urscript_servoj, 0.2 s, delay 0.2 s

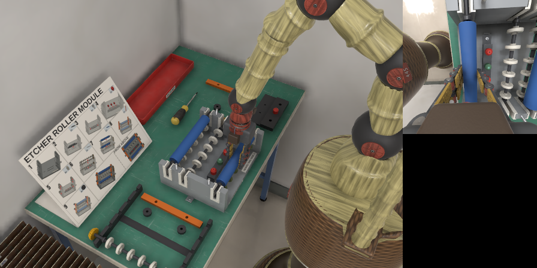R joints 0 4 47 113 0 16 -89, 403 3 91, 0 0 -100, 100 -1 0, 34. Torso joints 361. Base. Camera 95 818 1232, 31 -57 -76, -88 -48 0
servoj([-0.0057, 0.0741, 0.8258, 1.9644, -0.0009, 0.2787, -1.5558])
rq_move(188)
set_torso([0.361])
set_base([0.000, 0.000, 0.0000])

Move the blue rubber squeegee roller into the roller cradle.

servoj([-0.0058, 0.0642, 0.8183, 1.9692, -0.0014, 0.2892, -1.5550])
rq_move(207)
set_base([0.000, 0.000, 0.0003])
